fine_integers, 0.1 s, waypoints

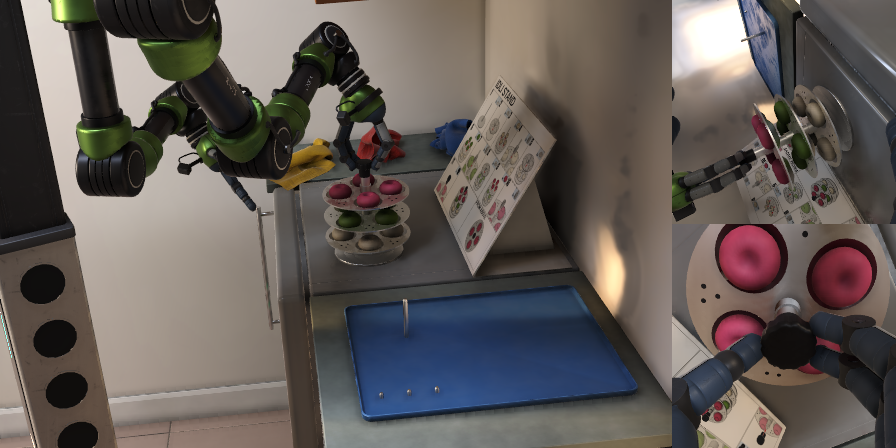R 540 120 1044, 1 0 -100, -62 78 0, 26, tips 0 -20 145, 12 24 146, -12 22 146. L 345 299 985, 18 -92 -35, 30 39 -87, 126, tips 0 75 145, 12 -74 147, -12 -74 147. Base. Camera -229 -1378 1704, 38 82 -42, 89 -45 -7
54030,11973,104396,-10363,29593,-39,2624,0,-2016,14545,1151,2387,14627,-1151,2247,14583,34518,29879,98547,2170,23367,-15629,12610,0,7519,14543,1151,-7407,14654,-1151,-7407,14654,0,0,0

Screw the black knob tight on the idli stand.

54028,12131,104392,-10394,29616,1,3322,0,-2435,14583,1152,2818,14661,-1151,2660,14602,34509,29921,98538,2113,23325,-15594,12610,0,7519,14542,1152,-7410,14652,-1151,-7410,14652,-1,6,3
